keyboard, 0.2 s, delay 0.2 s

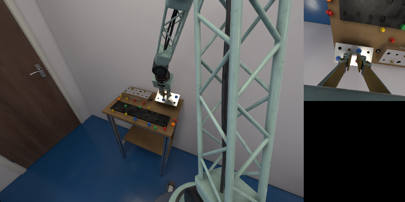R 112 520 711, 19 89 42, -92 1 40, 22. Base. Head -21 39. Camera 1523, 0 63 78, 100 0 0

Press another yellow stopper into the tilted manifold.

> a21 f8 s6 k4 j2
